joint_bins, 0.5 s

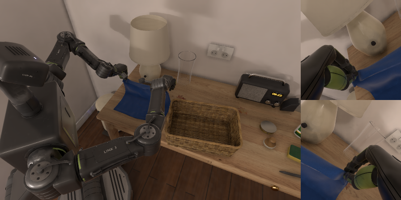R joints 87 0 -91 62 -112 38 -155, 603 177 139, 18 19 -96, 65 71 26, 0, tips 20 42 124, 23 56 127, 8 51 126, -13 47 122, -28 49 110. L joints 112 71 -122 138 38 -97 112, 414 362 139, 19 18 -96, -69 -68 -26, 0, tips 14 -42 123, 22 -46 124, 2 -50 126, -13 -47 121, -28 -49 109. Torso joints 332. Camera 263 -506 863, 23 64 -73, 93 -36 -3

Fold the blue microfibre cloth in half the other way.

136 128 125 129 167 183 107 1 128 128 128 128 128 128 128 128 128 128 128 128 128 128 128 126 129 143 128 191 143 126 0 128 128 128 128 128 128 128 128 128 128 128 128 128 128 128 128
